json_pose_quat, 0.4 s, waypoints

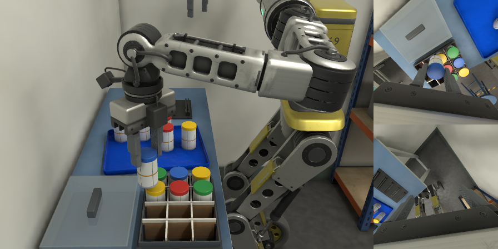R 331 -304 267, 0 0 -100, -34 -94 0, 110. L 337 519 163, 0 0 -100, -59 -81 0, 39. Base. Camera 191 1054 533, 11 -87 -48, -99 -13 1
{"right": {"position": [0.331, -0.304, 0.267], "rotation": [0.001, 0.985, -0.174, -0.001], "gripper": 0.110}, "left": {"position": [0.337, 0.519, 0.163], "rotation": [0.000, -0.950, 0.311, -0.002], "gripper": 0.039}, "base": [0.000, 0.000, 0.000]}

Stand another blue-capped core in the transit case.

{"left": {"position": [0.319, 0.550, 0.141], "rotation": [0.002, -0.950, 0.311, 0.000], "gripper": 0.034}}
